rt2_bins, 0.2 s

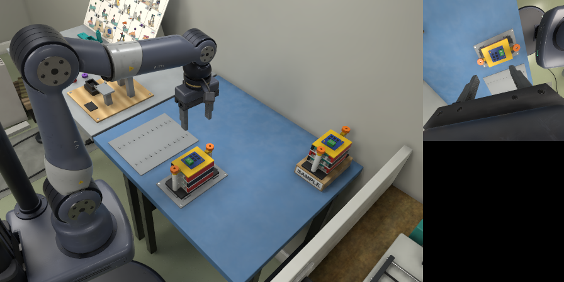R 423 43 235, 0 0 -100, -99 -15 0, 70. Base. Camera 72 -612 878, 38 61 -70, 87 -49 4

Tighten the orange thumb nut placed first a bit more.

1 128 128 128 128 128 128 92 128 128 128
